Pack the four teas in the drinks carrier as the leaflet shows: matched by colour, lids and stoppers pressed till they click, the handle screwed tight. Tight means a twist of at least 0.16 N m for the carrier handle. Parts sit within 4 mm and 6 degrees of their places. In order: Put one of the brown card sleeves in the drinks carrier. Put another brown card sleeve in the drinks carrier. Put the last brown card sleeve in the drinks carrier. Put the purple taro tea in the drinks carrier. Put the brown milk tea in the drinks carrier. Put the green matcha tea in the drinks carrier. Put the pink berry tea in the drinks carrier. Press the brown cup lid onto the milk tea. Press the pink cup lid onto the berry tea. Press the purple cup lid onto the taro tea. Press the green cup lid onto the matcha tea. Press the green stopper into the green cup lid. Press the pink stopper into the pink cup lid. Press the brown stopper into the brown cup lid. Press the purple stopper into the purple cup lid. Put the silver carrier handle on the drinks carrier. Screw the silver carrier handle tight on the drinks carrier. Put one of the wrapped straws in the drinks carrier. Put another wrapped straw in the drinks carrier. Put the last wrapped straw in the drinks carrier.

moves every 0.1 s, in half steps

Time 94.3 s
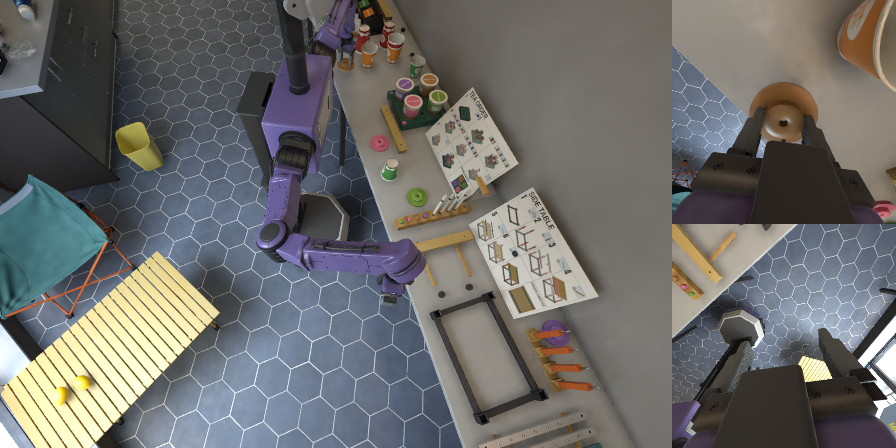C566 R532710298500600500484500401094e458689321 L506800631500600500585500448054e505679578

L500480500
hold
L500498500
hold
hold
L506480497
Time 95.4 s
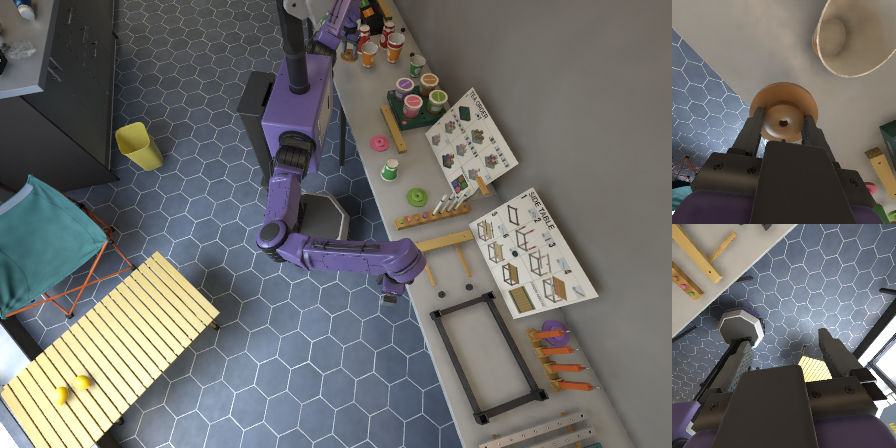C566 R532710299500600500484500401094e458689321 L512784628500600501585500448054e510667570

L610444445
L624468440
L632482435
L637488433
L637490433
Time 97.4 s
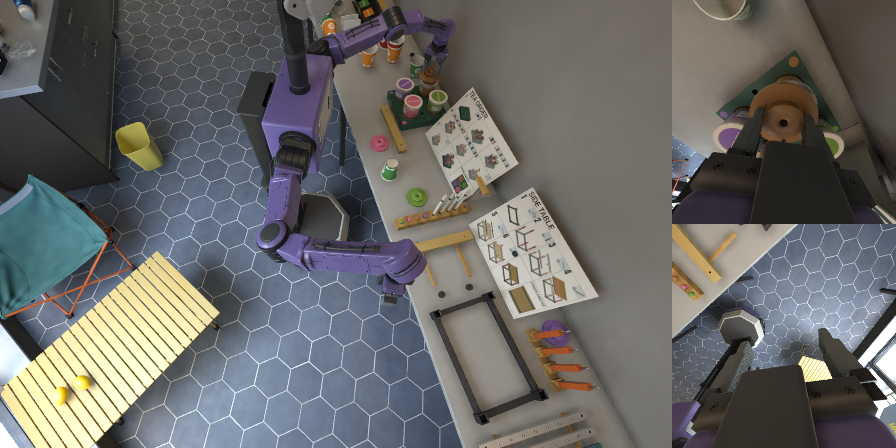C566 R532710298500600500484500401094e458689321 L611775580499600500585501448054e547687538

L508502498
hold
L501500498
hold
hold
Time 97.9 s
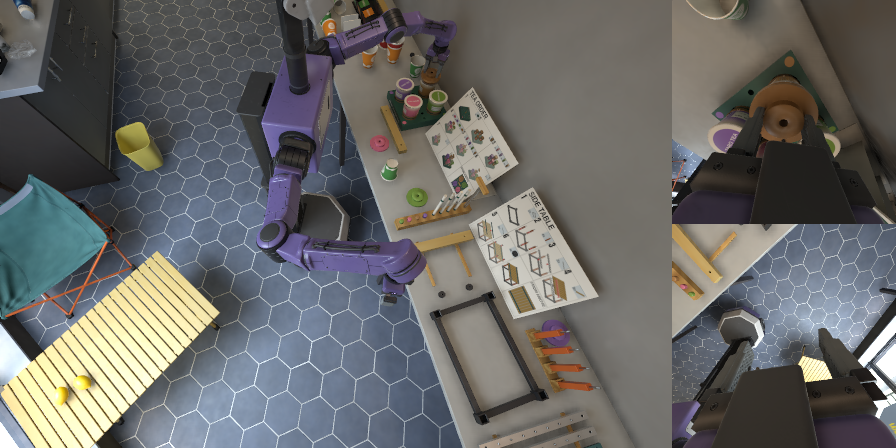C566 R532710299500600500484500401094e458689321 L613775579500600500585500448054e547688538

hold
L502510501
L503520499
L503528499
L501530498
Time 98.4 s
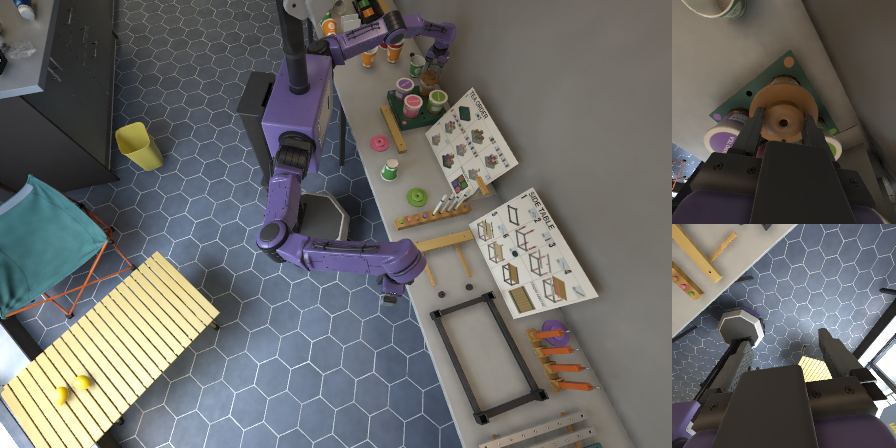C566 R532710299500600500484500401094e458689321 L613778579500600500585500448054e547690538

L500528500
L500526500
L500526500
L500524500
hold
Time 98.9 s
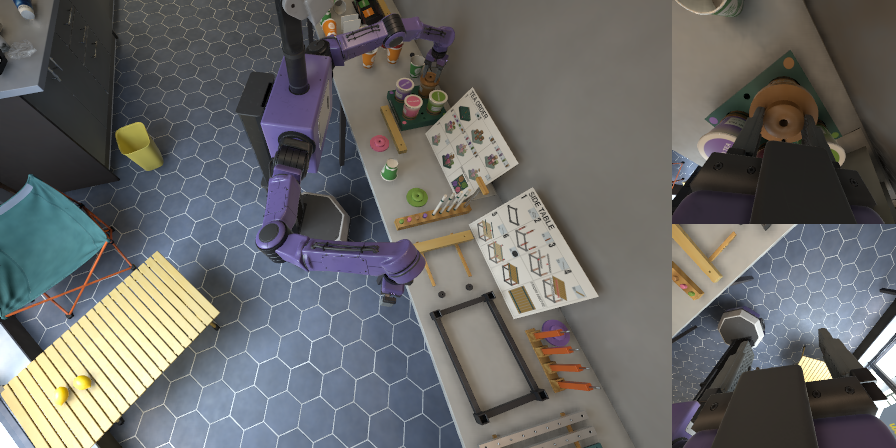C566 R531710298500600500484500401094e458689321 L613781579501600500585500448054e548693539

hold
L502514501
L502506501
L502498501
L502492501
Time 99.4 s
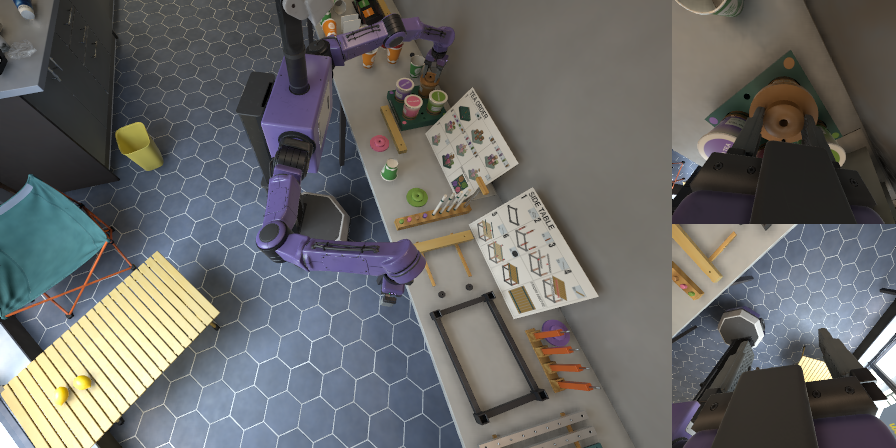C566 R532710298500600500484500401094e458689321 L613781579500600500585500448054e548693539

L500490500
hold
hold
hold
hold
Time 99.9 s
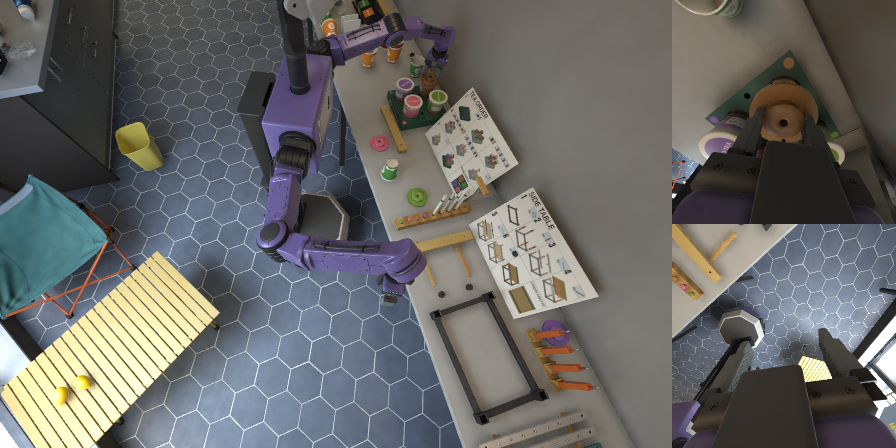C566 R532710299500600500484500401094e458688321 L613781579500600500585500448054e548692538

L499494502
R500500500 L499496502
L499498502
L498502499500500500520
L498504499
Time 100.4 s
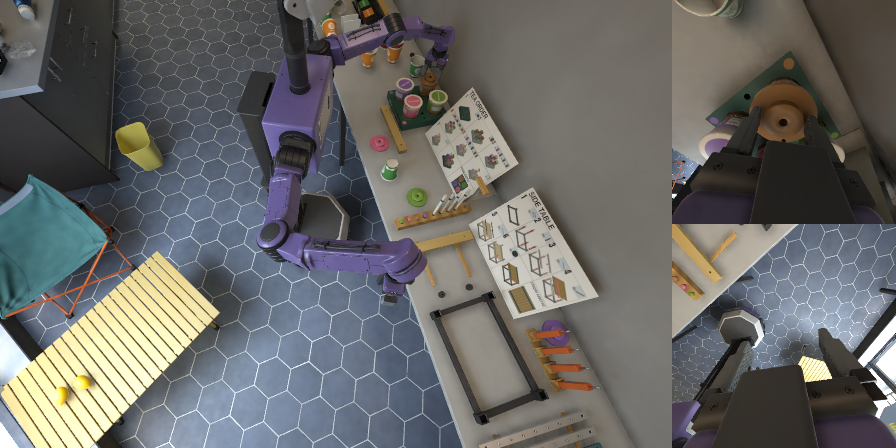C566 R532710299500600500484500401094e458688322 L613781580500600500585500448074e548692539

hold
hold
hold
R499500502 L500502500
hold
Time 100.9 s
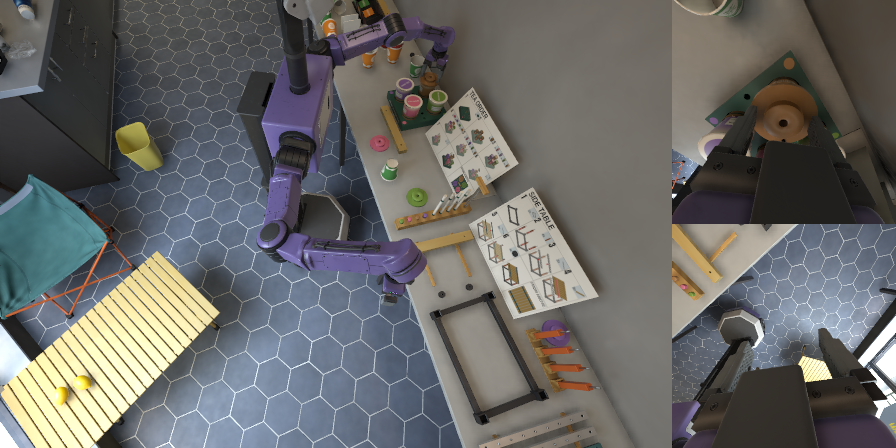C566 R532710299500600500484500401094e458688322 L613781580500600500585500448074e548692539

R498500499
hold
hold
hold
L500496500
L500478500
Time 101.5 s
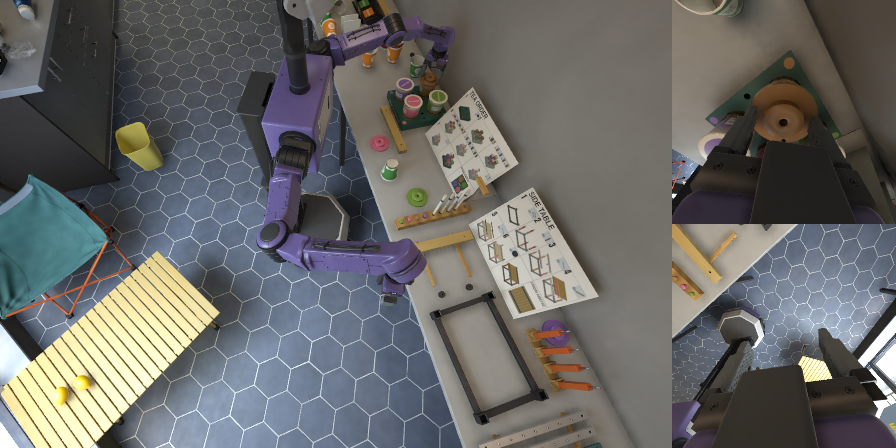C566 R532710299500600500484500401094e458689321 L613781579500600500585500448074e548692539

L496458495
L484446479e496438470
L468446459
L445462431
L424482408
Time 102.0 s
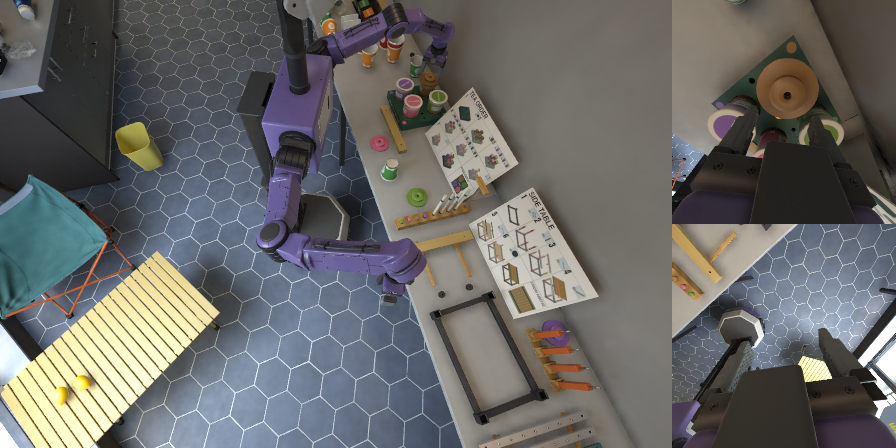C566 R532710299500600500484500401094e458689321 L608773572501600500585499448074e547680533

L407500393
L401508388
L397512386
L398512384
L396514383
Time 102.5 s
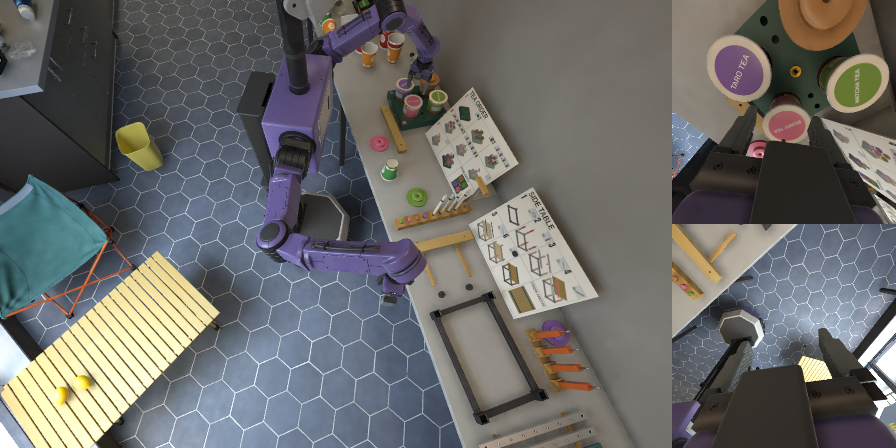C566 R532710299500600500484500401094e458688322 L589774550501600500585499448074e540662517

L399514382e458448425
L400522381
L403532384
L408552392
L413570399
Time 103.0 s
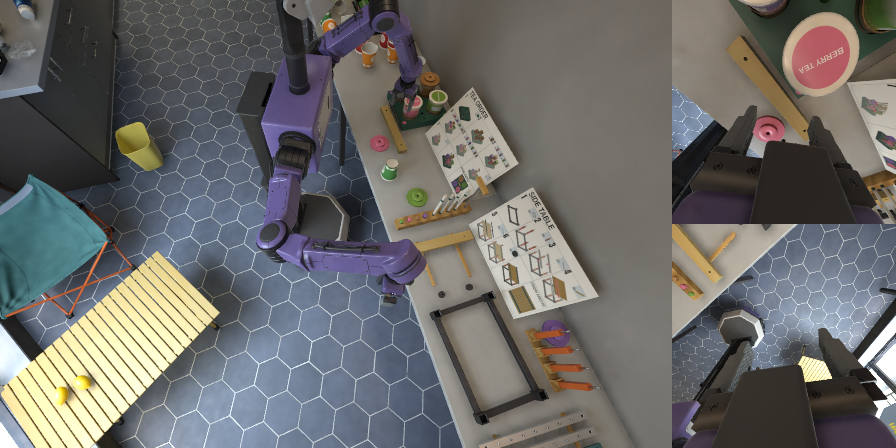C566 R532710298500600500484500401094e458688321 L570780527501600500585500448074e533654504

L417582404
L419588405
L420590406
L424586411
L435572424
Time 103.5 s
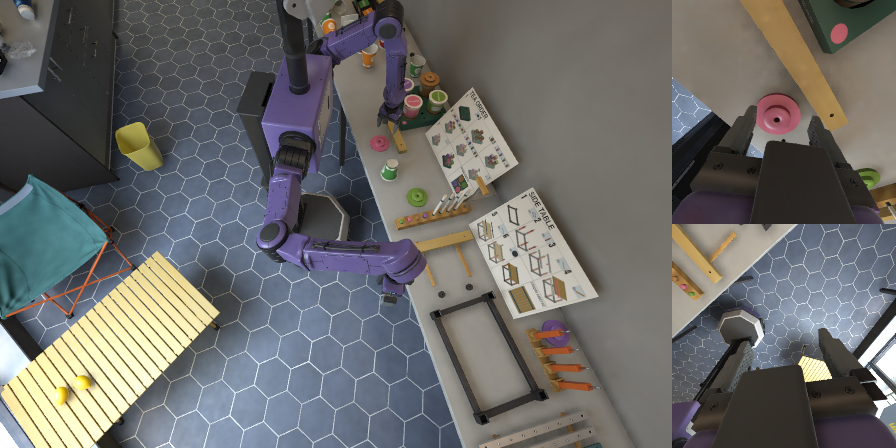C566 R532710298500600500484500401094e458688321 L555798509500600500585500448074e537660502

L450556442
L470534464
L483518481
hold
hold
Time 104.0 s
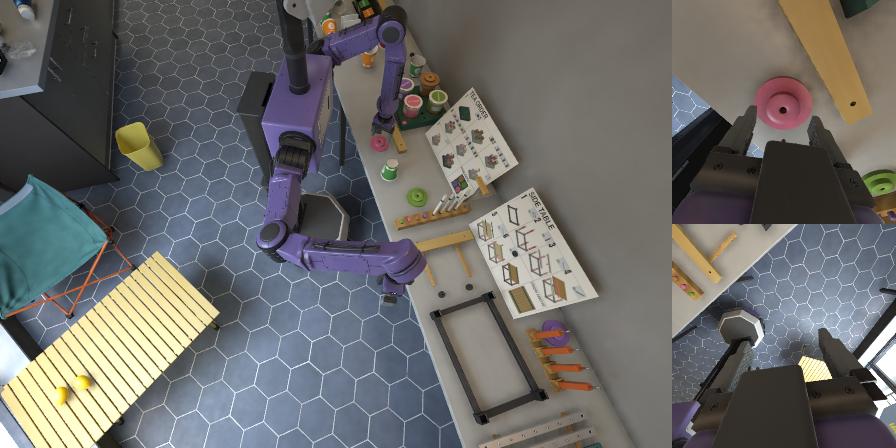C566 R532710299500600500484500401094e458689321 L549804503500600500585500448074e541665503

hold
hold
L501510503
L501522503
L501534503
L499538502
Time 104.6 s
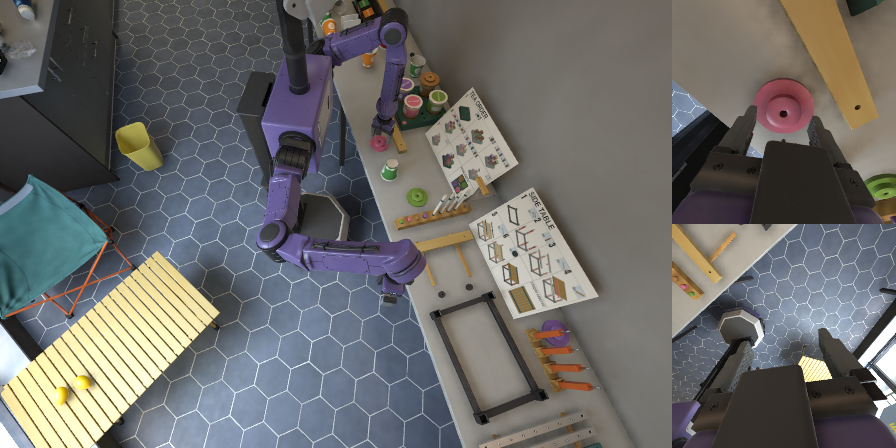C566 R532710298500600500484500401094e458689321 L549807503500600500585500448074e543668505

L500538500
L499534502
L500524500
hold
hold
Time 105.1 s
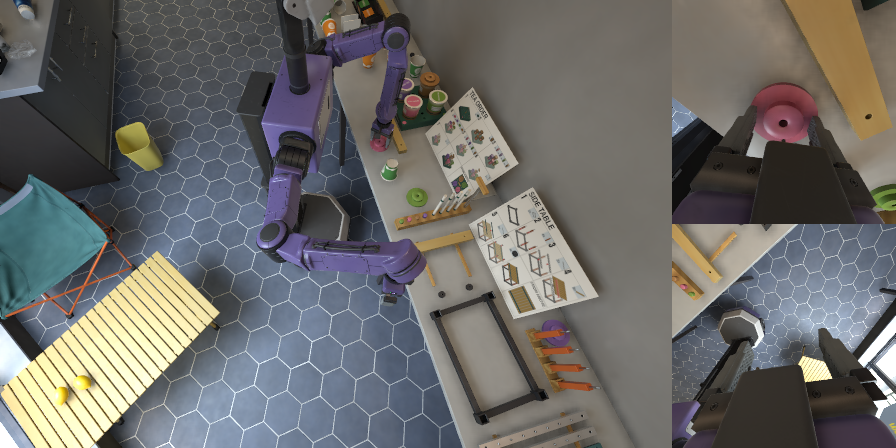C566 R532710299500600500484500401094e458689321 L549812503500600500585500448074e546673507

L500502500500500500470
hold
hold
hold
L499496502
L500482500
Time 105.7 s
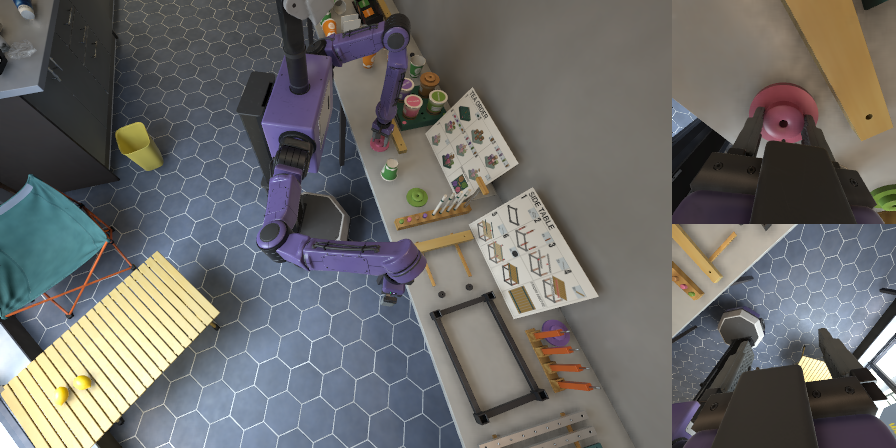C566 R532710298500600500484500401094e458689321 L549813503500600500585500448054e546674507

L500464500
L500438500
L497418501
L497418501
L499430502
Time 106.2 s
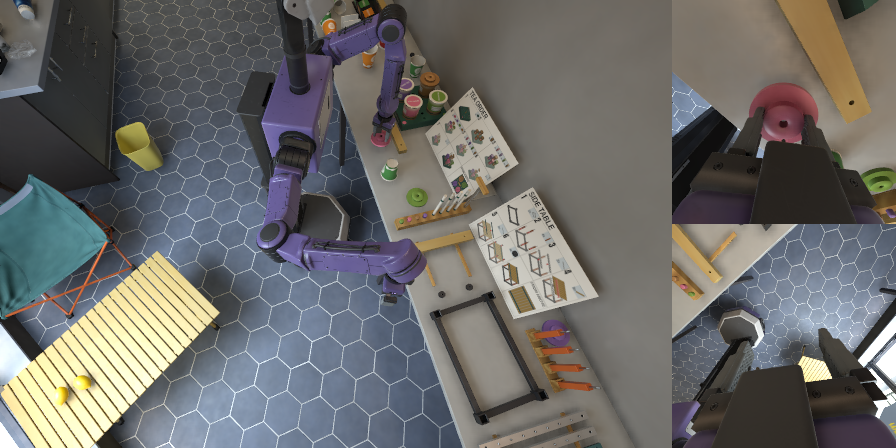C566 R532710298500600500484500401094e458688321 L549801503500600500585500448054e539662503

L499456502
hold
hold
hold
hold
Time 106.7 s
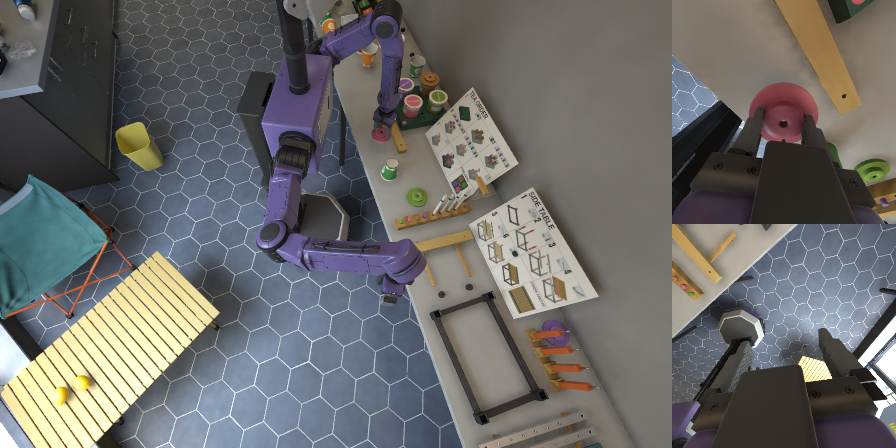C566 R532710299500600500484500401094e458688321 L549795503500600500585500448054e535658499

hold
L510488510
L524476523
L543458541
L556444555
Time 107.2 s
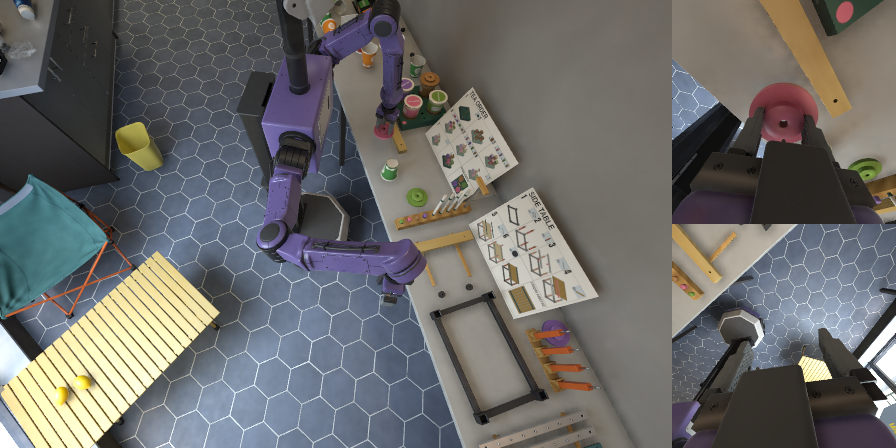C566 R532710298500600500484500401094e458689321 L553791507500600500585500448054e533656499

L569430569
L575424575e474478490
L579424580
L581428583
L587446589
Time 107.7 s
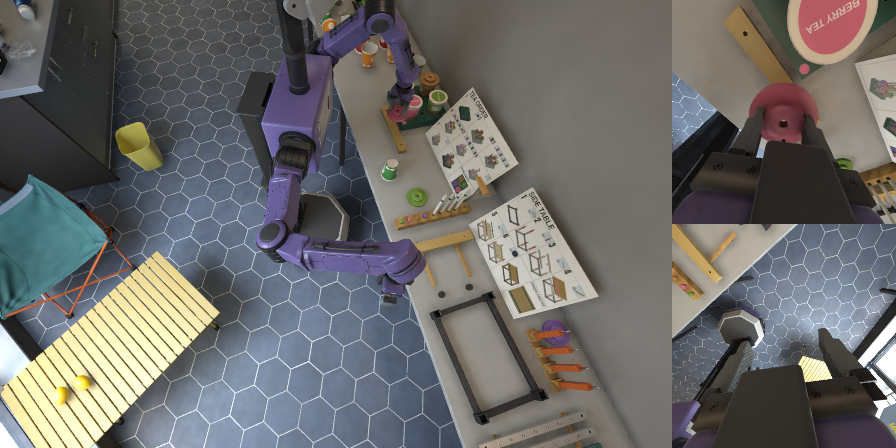C566 R532710298500600500484500401094e458689321 L567778520500600500585500448054e529652498

L591464594
L593484595
L590496593
L575504578
L556510560
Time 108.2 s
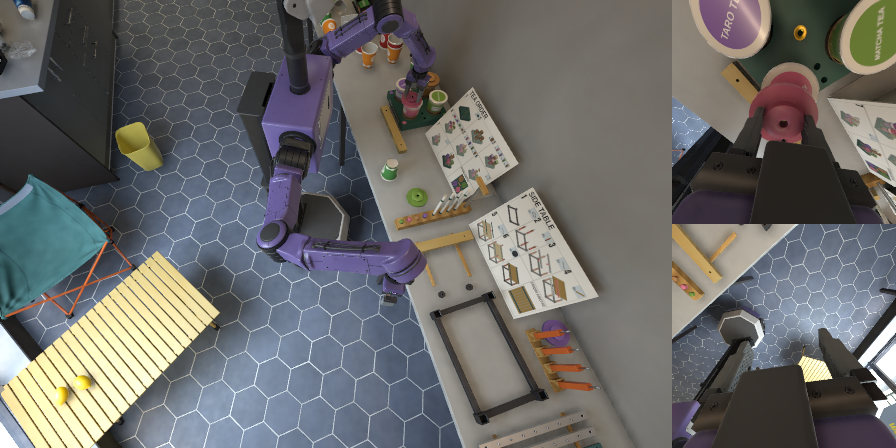C566 R532710299500600500484500401094e458689321 L586774539499600499585500448054e536658507

L535508536
hold
hold
hold
hold
L500512500
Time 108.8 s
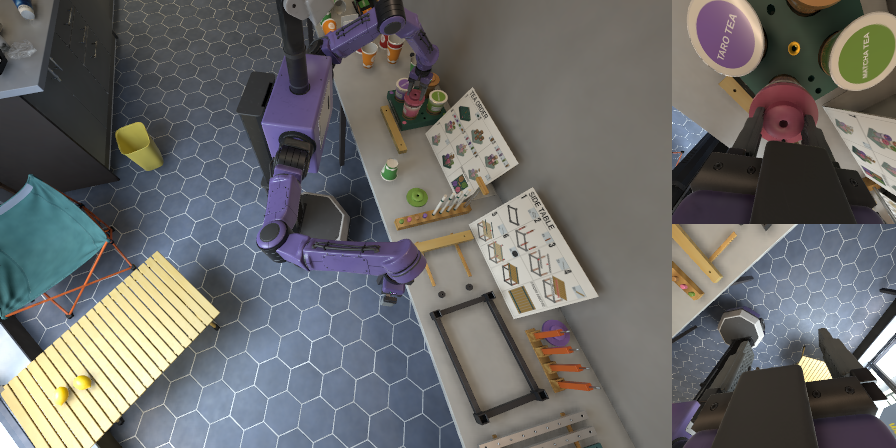C566 R532710298500600500484500401094e458689321 L589775542500600500585500448054e539661510

L500524500
L500530500
L500530500
L499528502
L499526502
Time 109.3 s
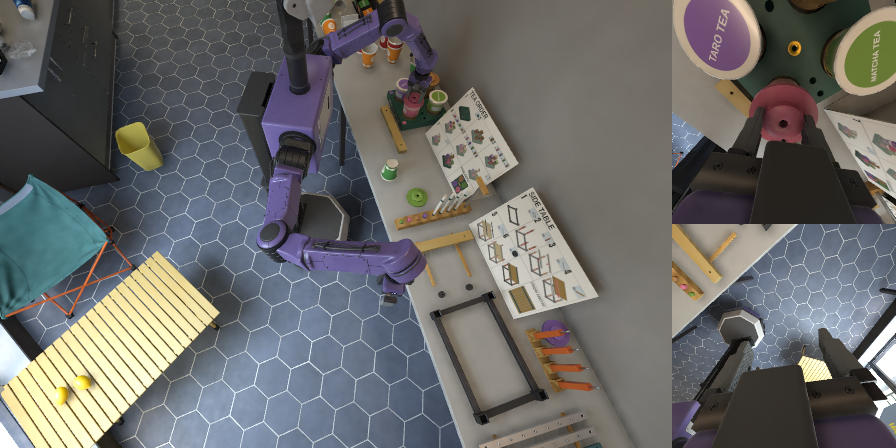C566 R532710299500600500484500401094e458689321 L589780542500600500585500448054e541664511

L499524502
L500524500
hold
hold
R505500503 L500514500
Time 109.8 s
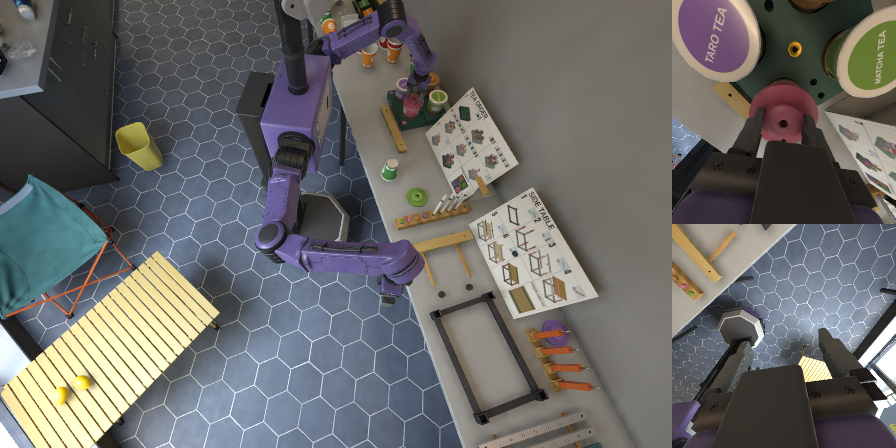C566 R531710298500600500484500401094e458689321 L589782542501600500585500448054e542665512

L500506500
L498498499e499498490
L498492499
hold
hold
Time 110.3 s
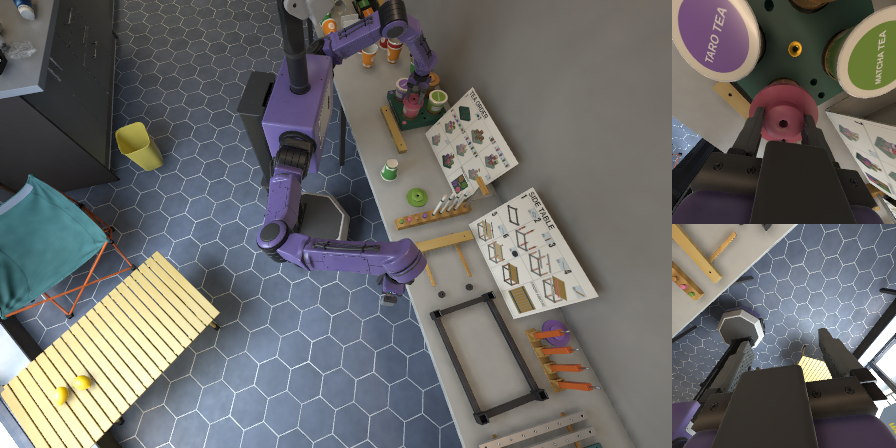C566 R532710299500600500484500401094e458689321 L589782542500600500585500448054e541664511

hold
L500492500
hold
L500496500
R502500501 L499500502
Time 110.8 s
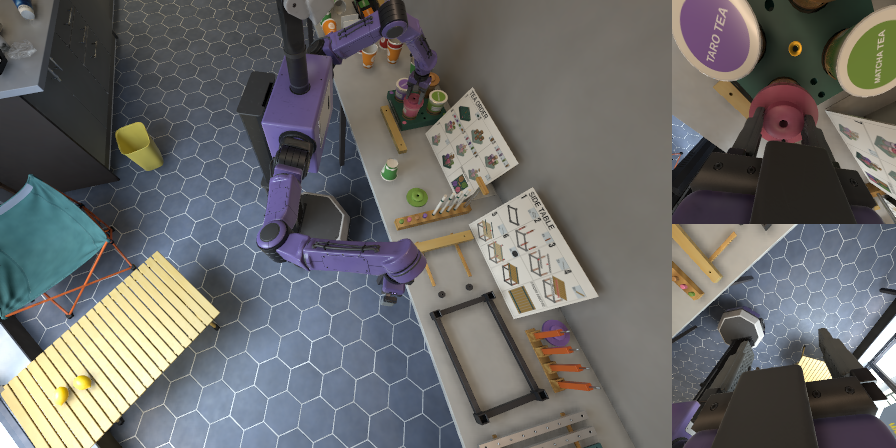C566 R532710299500600500484500401094e458689321 L589781542500600500585500448054e541664511

L500504500500500500520
hold
L498502499
hold
R498500499 L500502500
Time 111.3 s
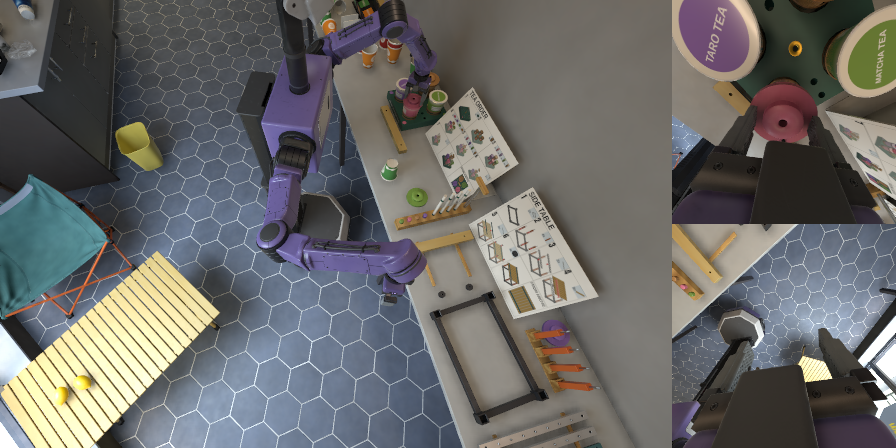C566 R532710299500600500484500401094e458688322 L589782542500600500585500448074e542665511

hold
hold
hold
hold
hold
L500486500
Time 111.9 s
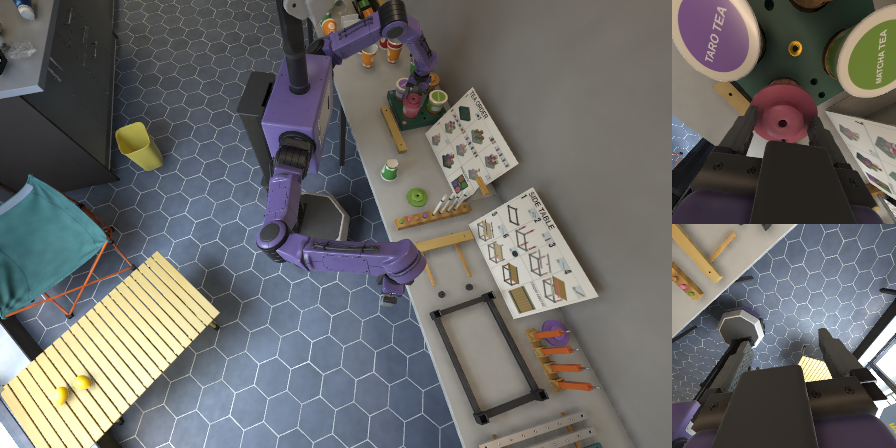C566 R532710298500600500484500401094e458689321 L589782542500600500585500448074e542665511

L497468498
L488448493
L473438487
L448446475
L424460463
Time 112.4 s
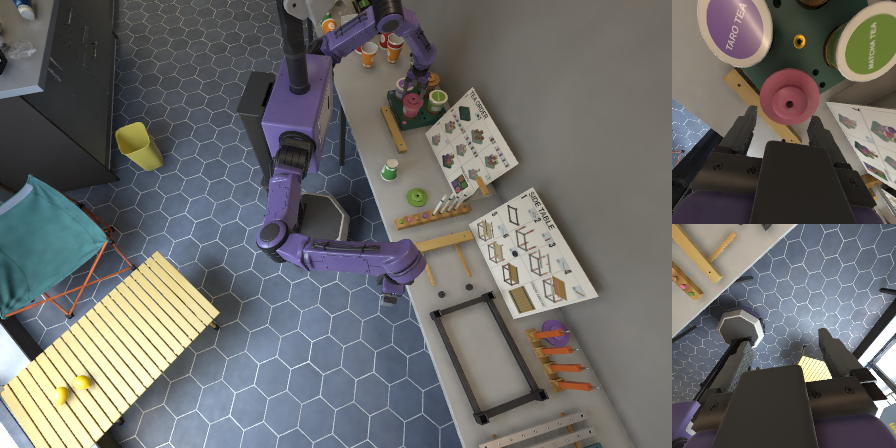C566 R532710298500600500484500401094e458689321 L584772540500600500585500448074e536658508

L409476454
L403484452
L415490458
L434494467
L458498481
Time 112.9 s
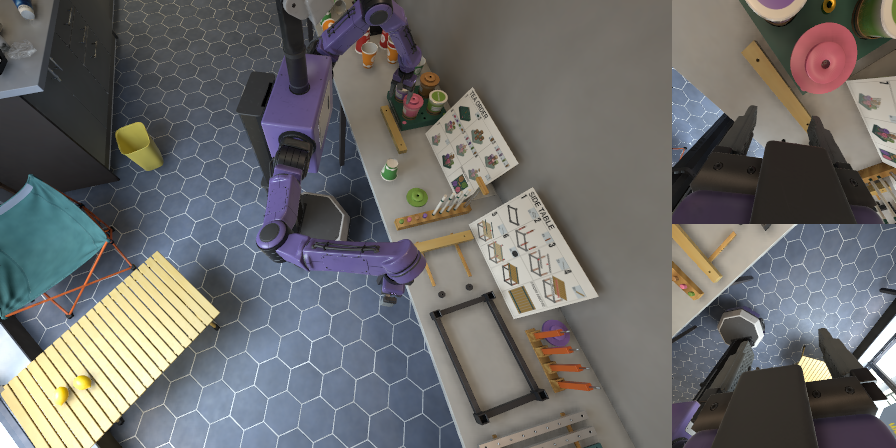C566 R532710298500600500484500401094e458688321 L568769532500600500585500448074e526648503

hold
hold
hold
hold
hold
R501500503 B500500498
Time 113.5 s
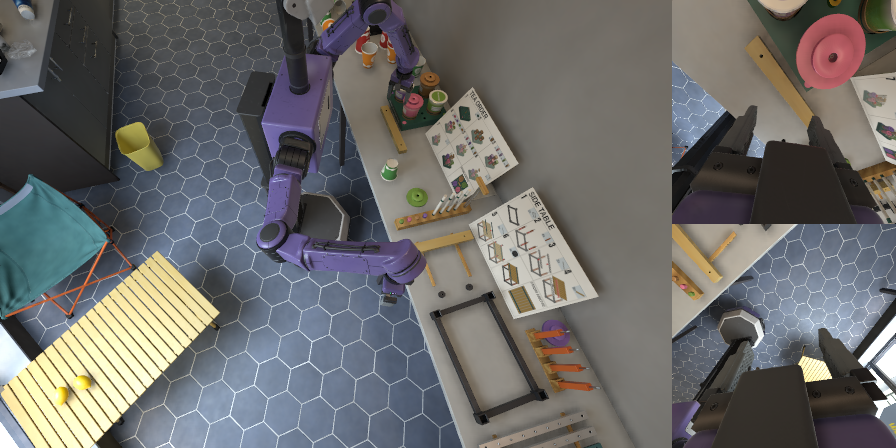C566 R532710298500600500484500401094e458689321 L566769531500600500585500448074e525647502

B500500493
B500500485
R500500500 B500500477
R497500496 B500500470
L499498497 B500500464
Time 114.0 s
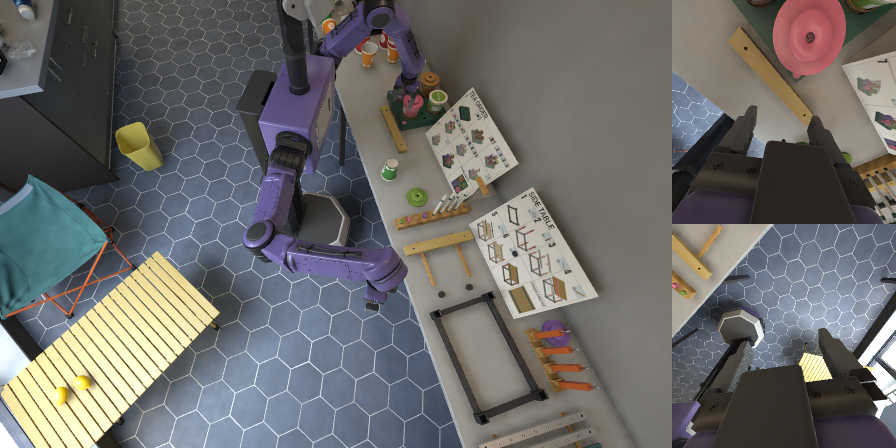C566 R520710293500600500476500403094e450688321 L571769522500600500581500441074e528647498

R496500498 B500500457
B500500450
B500500444
R498500499 B501500439
R496500499 B501500435
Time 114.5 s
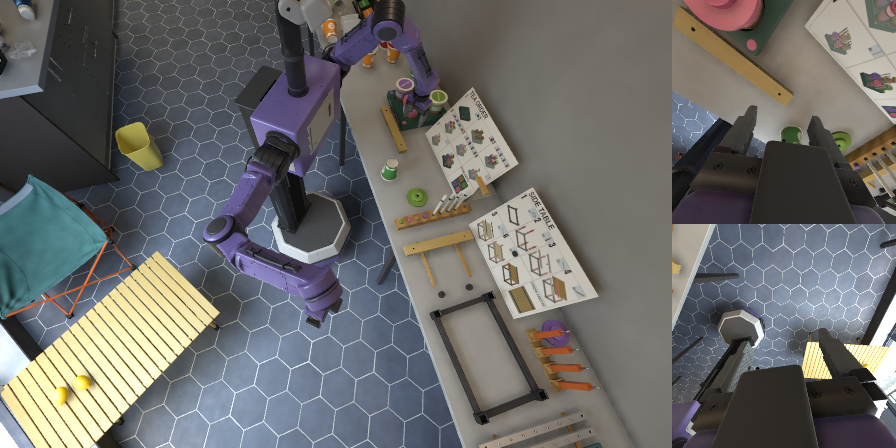C566 R484710283500600500457500410094e423689325 L582769496500600500567500426074e534647482

L501500498 B501500430
B500500425
B501500422
B501500420
B501500418
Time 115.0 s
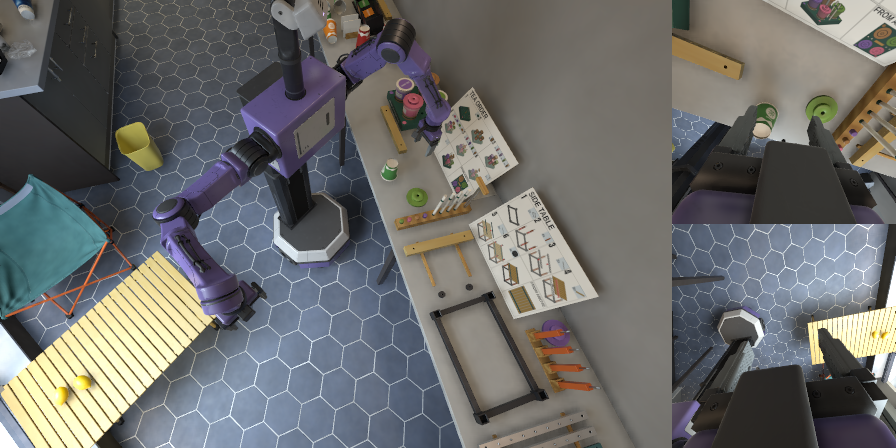C566 R433710281500600500433500426094e387689338 L588769457500600500543500410074e538647458

B501500417
B501500416
B501500416
B501500417
B500500419
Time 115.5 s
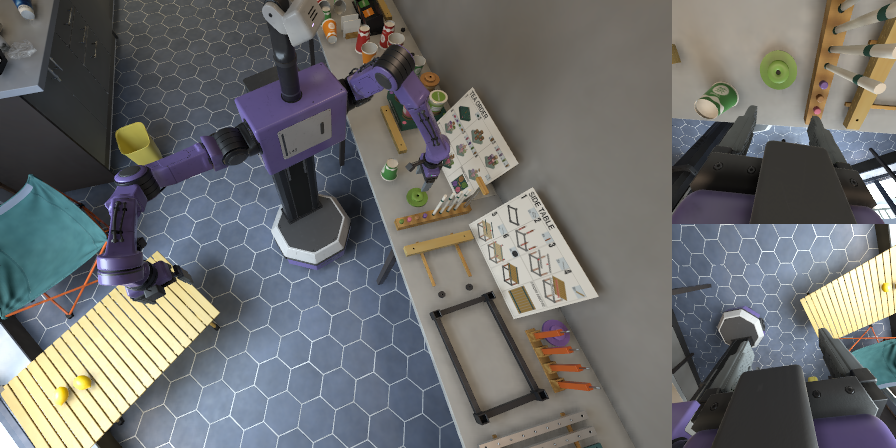C566 R379710296500600500413500450094e354689364 L581769415500600500513500401074e534647432

B500500420
B501500424
B501501427
B501501431
B501501436
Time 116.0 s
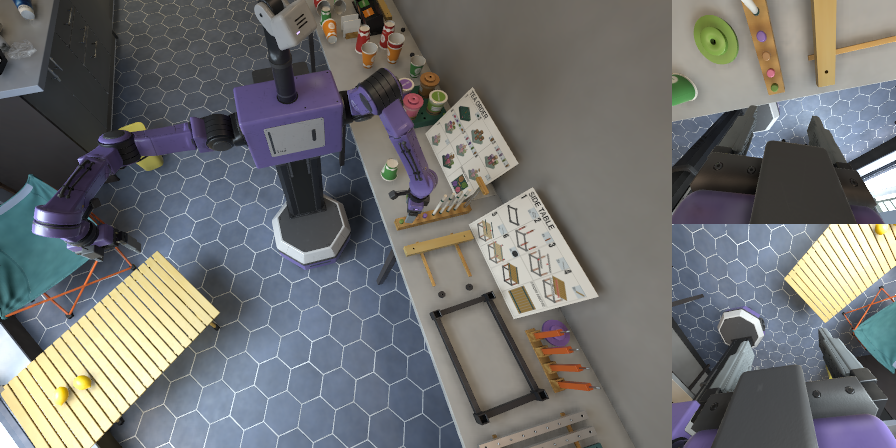C566 R338710322500600500403500476094e332689396 L565769381500600500485500401074e524647410

B501501441
L501500502 B501501447
B501501453
B500501460
R504498499 B500501466
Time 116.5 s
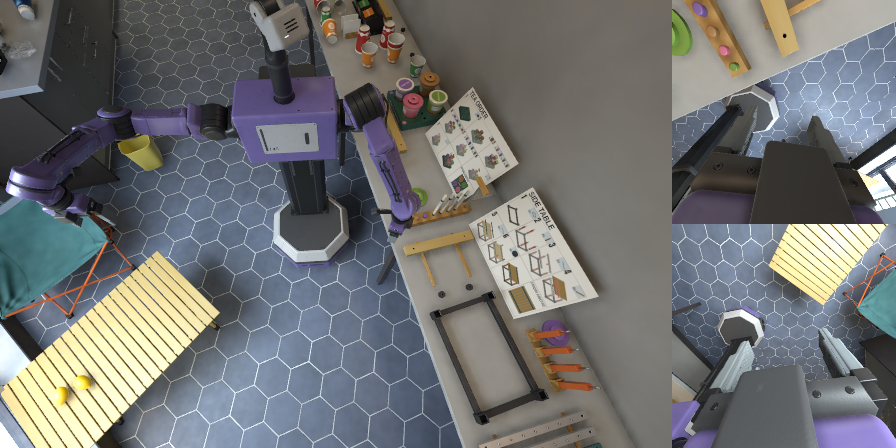C566 R317710344500600500400500493094e322689421 L551769363500600500468500405074e514647397

L501500501 B501501474
B501501481
R503500497 L503502500 B500501488
R503500497
L503500503
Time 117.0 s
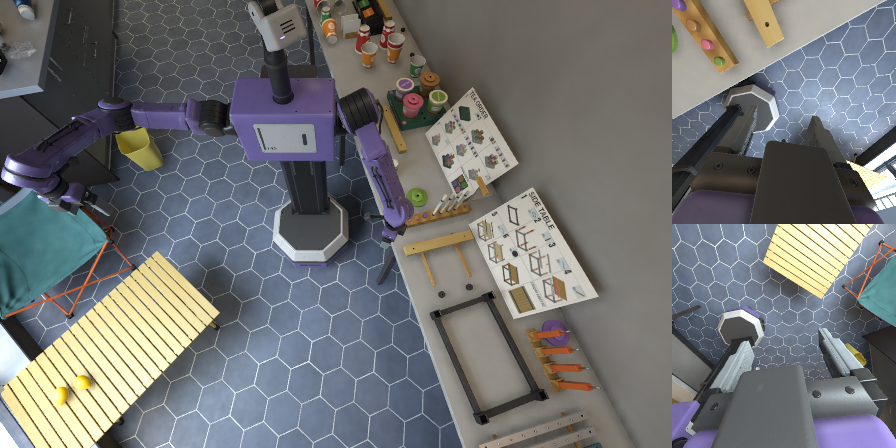C566 R310710353500600500400500500094e321689429 L545769357500600500462500407074e510647393

hold
hold
hold
hold
hold
B500500500
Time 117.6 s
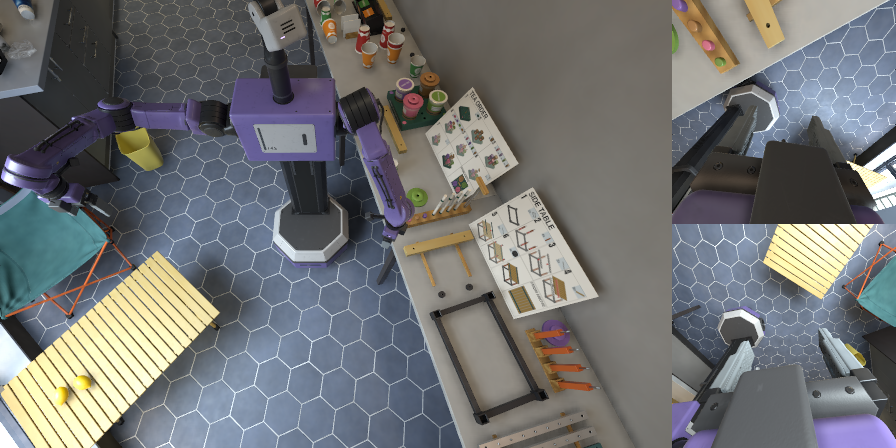C566 R310710352500600500400500499094e321688429 L545769358500600500463500407074e510647393

B503500501
B508500504
B514500505
B519500505
B525500506
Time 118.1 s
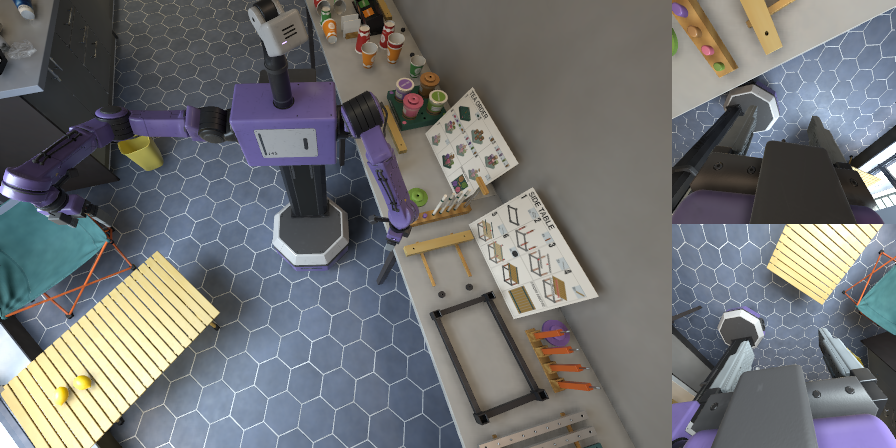C566 R314710341500600500400500496094e322688419 L549769354500600500466500406074e512647390

B530500508
B535500510
B539500512
B544500515
B549500517
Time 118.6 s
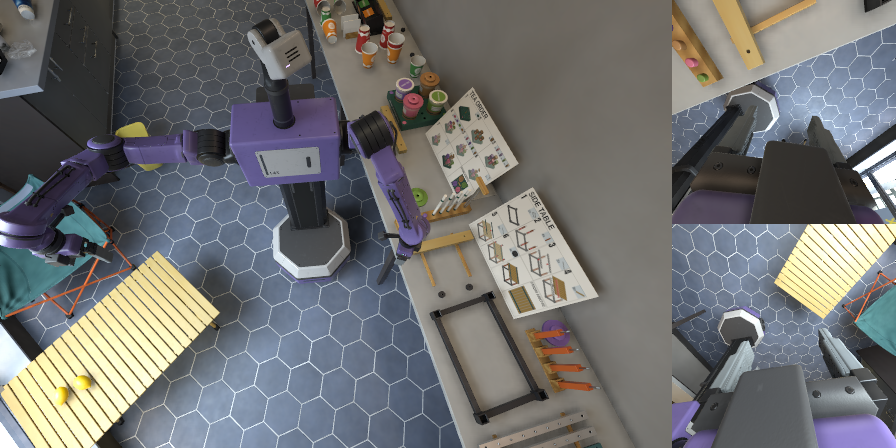C566 R324710310500600500401500489094e325688391 L557769340500600500472500404074e517647374

B553500520
B556500524
R503500497 B560500527
B563500529
L503502500 B566500531
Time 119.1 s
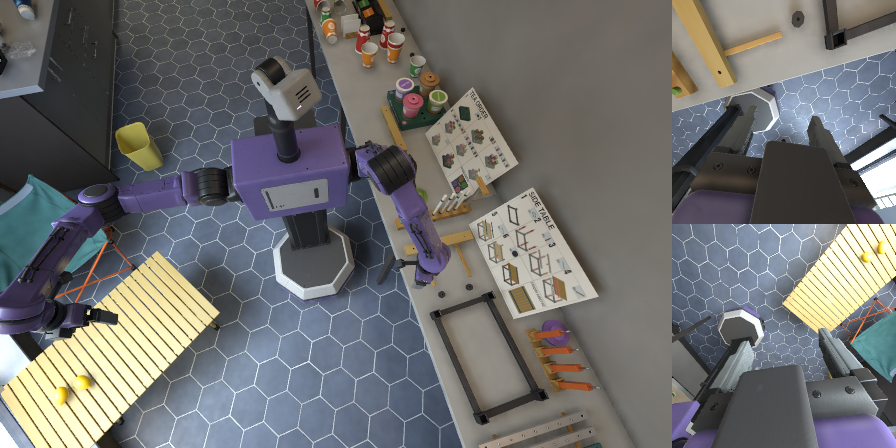C566 R341710266500600500402500479094e335688348 L570769318500600500482500402074e527647349

B568501534
B570501536
R503500498 B572501536
B573502537
B574502539
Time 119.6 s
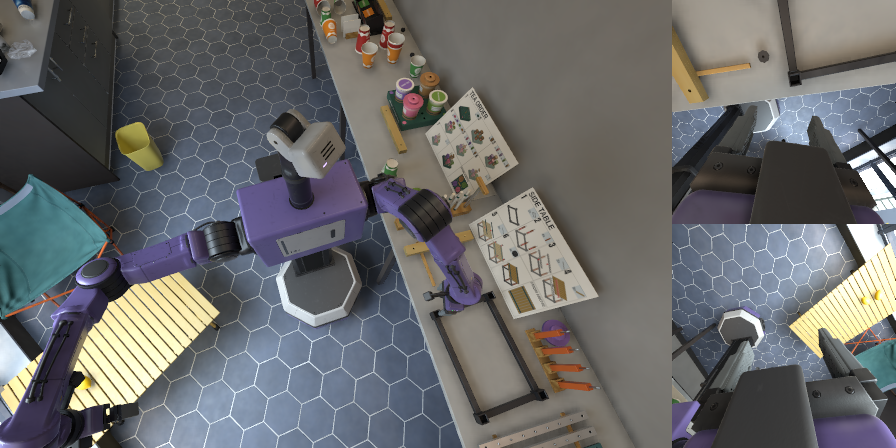C566 R370710213500600500406500466094e352688295 L590769296500600500495500400074e543647321

B574502537
B574502535
B574502536
B573502536
B571502536
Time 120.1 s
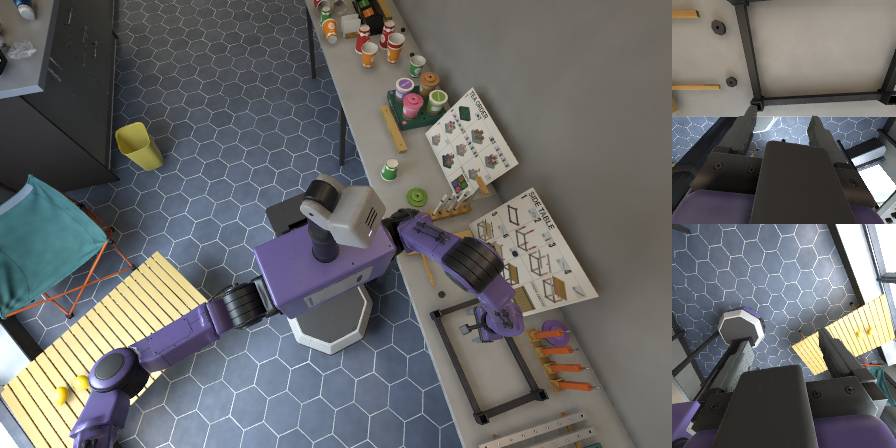C566 R403710169500600500411500455094e378688242 L611769278500600500507500400074e564647294

B569502534
B568502533
B566502532
B562502530
B559502528
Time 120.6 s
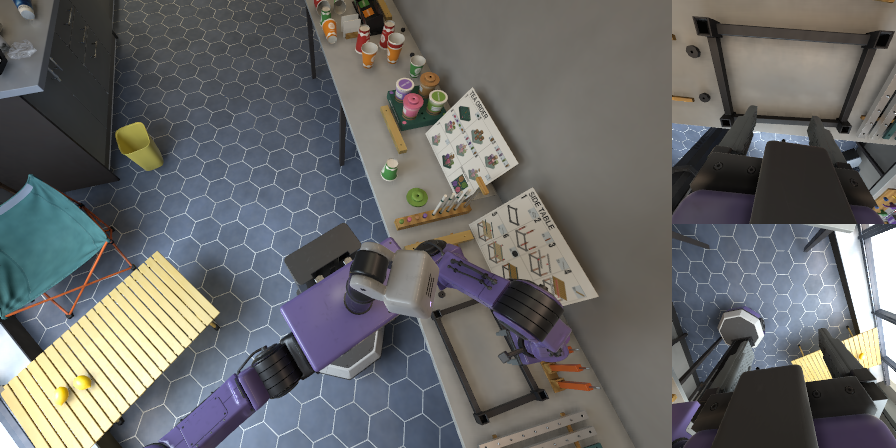C566 R442711128500600500417500445094e408688198 L634769262500600500520500402074e586647273

B556502526
B552501524
B547501521
R497498503 B543501521
B538501519
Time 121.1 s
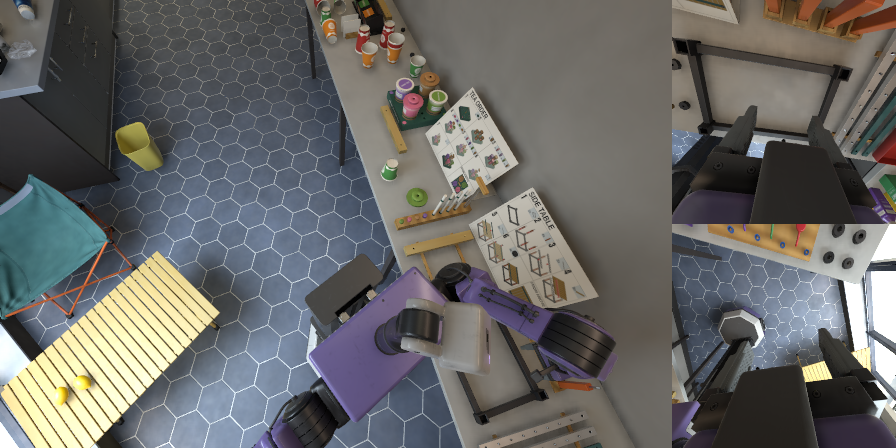C566 R476710099500600500423500436094e433688168 L655769252500600500529500404074e603647259

R497498505 L498498500 B533501516
R497498505 B528501513
B523501510
L498498502 B518500507
B513500505
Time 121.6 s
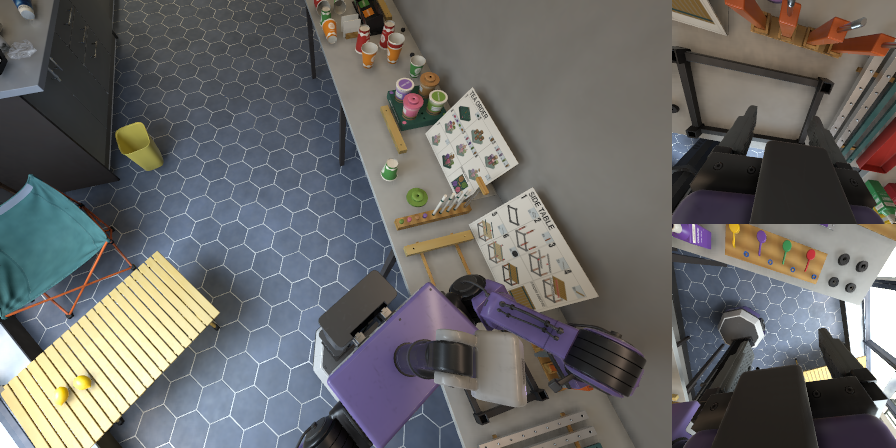C566 R491710088500600500425500433094e448688153 L664769247500600500533500406074e613647251

B507500504
hold
hold
hold
hold
